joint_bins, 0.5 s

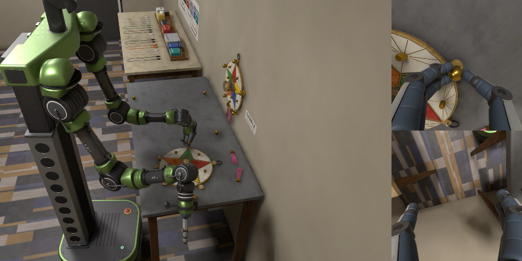R joints 20 18 102 -38 -101 -123, 520 -450 972, 0 0 -100, 0 100 0, 126, tips 0 -75 146, 12 74 147, -12 74 147. L joints -12 9 91 -35 -81 -119, 556 181 846, 0 0 -100, 65 76 0, 15, tips 0 17 144, 12 -15 146, -12 -15 147. Torso joints 668. Base. Camera 487 -1216 2110, 6 76 -64, 100 -4 4

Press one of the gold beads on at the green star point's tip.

128 128 128 128 128 128 255 128 128 128 128 128 128 128 128 128 128 128 126 128 130 129 1 128 128 128 128 128 128 128 129 127 128 128 128 128
